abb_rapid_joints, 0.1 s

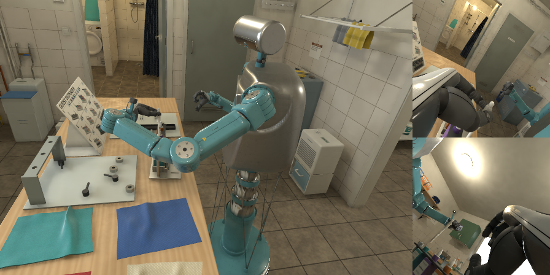R joints -13 13 23 119 121 -74 -76, 332 -189 204, 40 84 -37, 16 33 93, 22, tips 17 21 106, 17 72 108, 6 44 74. L joints 60 40 -43 74 135 -89 3, 433 153 296, -77 -57 -29, -59 81 0, 0, tips 16 -37 124, 16 -59 125, 7 -45 63. Torso joints 390. Base. Camera 143 1079 740, 7 -87 -49, -99 -13 8
T_ROB_R: MoveAbsJ [-13.1,13.5,22.9,119.1,120.8,-73.7,-76.2], vmax, fine, tool0;
T_ROB_R: g_MoveTo 22.2;
T_ROB_R: Set_thumb [16.9,20.9,106.2];
T_ROB_R: Set_index [16.7,72.5,108.0];
T_ROB_R: Set_middle [6.3,43.7,74.1];
T_ROB_L: MoveAbsJ [59.8,40.1,-43.2,74.2,134.5,-89.0,3.1], vmax, fine, tool0;
T_ROB_L: g_MoveTo 0.3;
T_ROB_L: Set_thumb [15.9,-36.6,123.6];
T_ROB_L: Set_index [15.8,-58.7,125.0];
T_ROB_L: Set_middle [6.9,-44.9,62.6];
Set_torso [390.1];
Set_base [0.0,0.0,0.0];

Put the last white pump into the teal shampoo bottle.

T_ROB_R: g_MoveTo 22.3;
T_ROB_R: Set_thumb [16.8,20.9,106.2];
T_ROB_R: Set_index [16.7,72.5,107.9];
T_ROB_R: Set_middle [6.3,43.7,74.2];
T_ROB_L: MoveAbsJ [59.2,40.0,-43.0,74.3,134.4,-88.7,2.4], vmax, fine, tool0;
T_ROB_L: g_MoveTo 0.0;
T_ROB_L: Set_thumb [17.5,-46.8,120.0];
T_ROB_L: Set_index [17.9,-47.2,120.6];
T_ROB_L: Set_middle [6.9,-45.1,62.7];
Set_base [0.1,0.1,0.0];
